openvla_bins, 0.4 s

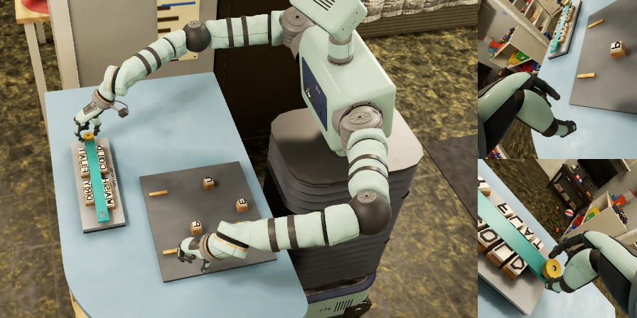R -438 -68 1755, -8 69 72, -94 18 -29, 17, tips 4 19 104, 22 59 106, 5 38 58. L -108 247 1423, -8 69 72, 90 36 -25, 27, tips 12 -12 104, 13 -67 105, 5 -36 62. Base. Camera 1308, 8 -69 -72

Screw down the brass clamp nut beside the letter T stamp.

128 128 128 128 128 128 31 122 133 128 133 123 128 128 128 128 128 128 128 128 128 128 87 128 128 128 128 128 128 128 128 128 128 128 128
